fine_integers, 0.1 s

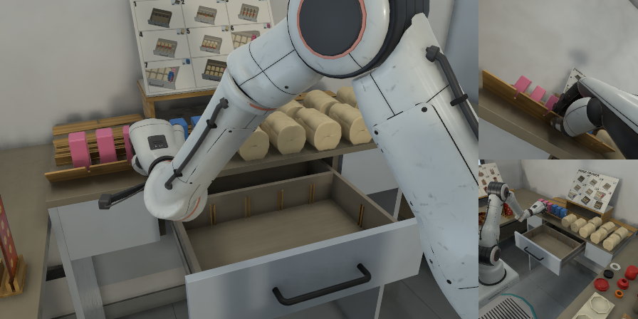R 774 270 177, 77 2 -64, 64 -2 77, 0, tips 21 57 176, 33 75 179, 9 76 177, -14 60 80, -31 59 72. Base. Camera -82 334 583, 85 -29 -44, -33 -94 -1
77425,27001,17656,17211,17001,8240,0,2078,5651,17643,3337,7512,17868,883,7624,17749,-1431,6003,7986,-3104,5946,7209,0,0,0

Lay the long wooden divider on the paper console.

77410,27003,17570,17217,17015,8215,6,2428,8279,16598,2981,5985,17258,781,6413,17140,-1463,6042,7977,-3046,5944,7193,9,6,0
